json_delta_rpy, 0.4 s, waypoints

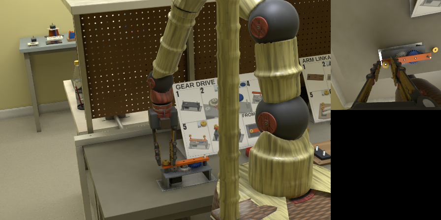R 474 125 100, -1 0 -100, -26 -97 1, 32. Base. Camera -763 663 783, 86 -38 -35, -42 -91 -5

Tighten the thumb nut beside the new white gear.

{"arm": {"position": {"x": -0.2, "y": 0.2, "z": 0.2}, "rotation": {"roll": 0.2, "pitch": 0.2, "yaw": 5.1}, "grip": 0.10}, "base": {"forward": 0.0, "left": 0.4, "turn_left": 0.0}}
